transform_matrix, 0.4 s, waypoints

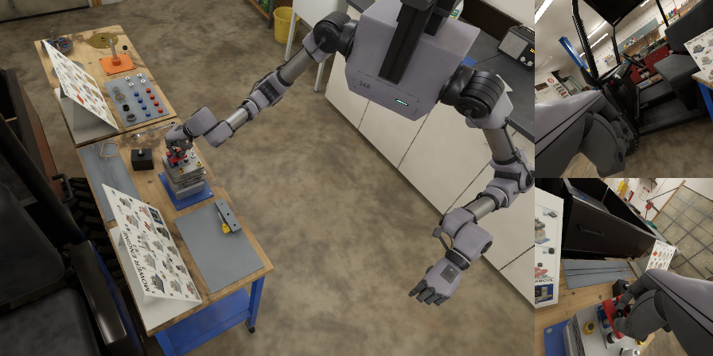R 427 -551 219, 0 0 -100, 23 -97 0, 3, tips 15 33 124, 21 58 126, 5 44 66, -12 42 58, -27 39 54. L 435 359 280, 32 -14 -94, -94 9 -34, 0, tips 21 -44 80, 20 -47 125, 5 -44 74, -11 -40 66, -27 -37 60. Base. Camera 1036 167 1256, -55 -30 -78, -57 81 9
right matrix: 0.973 0.230 -0.002 0.427 0.230 -0.973 -0.002 -0.551 -0.003 0.001 -1.000 0.219; gripper: 0.003; thumb: 0.015 0.033 0.124; index: 0.021 0.058 0.126; middle: 0.005 0.044 0.066; ring: -0.012 0.042 0.058; little: -0.027 0.039 0.054
left matrix: -0.135 -0.936 0.324 0.435 -0.986 0.094 -0.141 0.359 0.102 -0.338 -0.936 0.280; gripper: 0.000; thumb: 0.021 -0.044 0.080; index: 0.020 -0.047 0.125; middle: 0.005 -0.044 0.074; ring: -0.011 -0.040 0.066; little: -0.027 -0.037 0.060
base: 0.000 0.000 0.000

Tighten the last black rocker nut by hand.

right matrix: 0.999 -0.048 -0.010 0.427 -0.048 -0.999 0.002 -0.549 -0.010 -0.002 -1.000 0.219; gripper: 0.000; thumb: 0.017 0.035 0.123; middle: 0.005 0.044 0.069; ring: -0.012 0.041 0.061; little: -0.027 0.039 0.056
left matrix: -0.133 -0.936 0.325 0.436 -0.986 0.091 -0.142 0.359 0.103 -0.339 -0.935 0.280; thumb: 0.021 -0.045 0.081; index: 0.021 -0.047 0.125
